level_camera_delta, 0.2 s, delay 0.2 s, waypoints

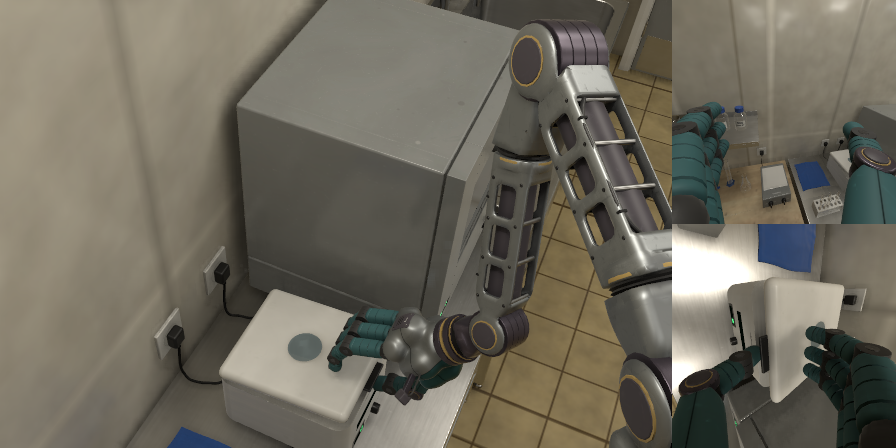R 100 1348 860, -58 77 27, -70 -64 32, 72, tips 0 -52 232, 37 48 235, 0 48 235, -37 48 235. L 6 751 129, -78 7 62, 62 -5 78, 202, tips 0 120 232, 37 -117 234, 0 -117 234, -37 -117 234. Camera 1572, 2 74 67, 100 -3 0

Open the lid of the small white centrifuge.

R464428516500500500498t500501500i500500501m500500501r500500501 L500501500500500500500
